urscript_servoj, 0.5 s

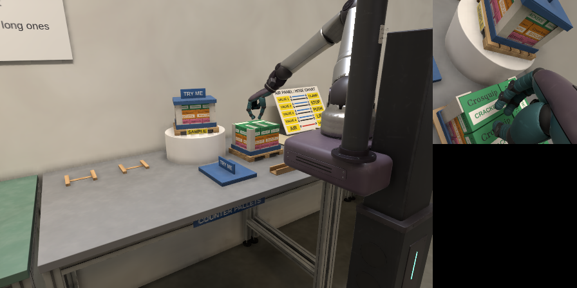R joints 55 46 48 94 -2 29 -59, 592 -104 1023, 3 -1 -100, 81 58 2, 13, tips 15 32 124, 24 61 125, 6 61 125, -10 40 66, -21 39 60. Torso joints 758. Base. Camera -390 695 1275, 82 -48 -29, -51 -86 -3
servoj([0.9611, 0.8103, 0.8346, 1.6330, -0.0339, 0.5006, -1.0303])
rq_move(219)
set_thumb([0.015, 0.032, 0.124])
set_index([0.024, 0.061, 0.125])
set_middle([0.006, 0.061, 0.125])
set_ring([-0.010, 0.040, 0.066])
set_little([-0.021, 0.039, 0.060])
set_torso([0.758])
set_base([0.000, 0.000, 0.0000])

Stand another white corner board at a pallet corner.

servoj([1.2052, 0.9001, 1.0102, 1.6533, -0.0967, 0.8222, -1.4280])
set_little([-0.021, 0.039, 0.059])
